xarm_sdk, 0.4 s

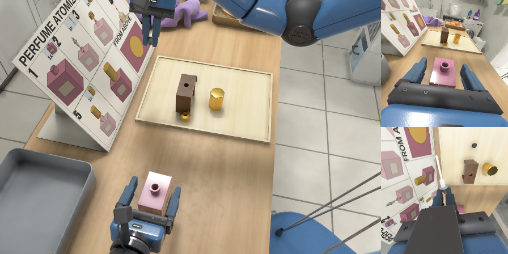R 670 -197 206, 8 12 -99, -96 -25 -10, 11. L 551 106 76, 5 -97 -24, -100 -6 0, 83. Base. Camera 423 382 703, 13 -58 -80, -96 -29 5
right.set_servo_cartesian([669.7, -196.6, 205.9, -174.1, 5.3, -75.2])
right.set_gripper_position(96)
left.set_servo_cartesian([551.2, 105.9, 76.1, 179.8, -75.9, -86.6])
left.set_gripper_position(747)
base.move(0.0, 0.0, 0.0)

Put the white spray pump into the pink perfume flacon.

right.set_servo_cartesian([665.5, -160.8, 203.4, -168.3, 11.4, -72.4])
right.set_gripper_position(84)
left.set_servo_cartesian([551.3, 111.8, 62.0, 179.5, -75.9, -86.8])
base.move(0.2, -0.1, 0.0)
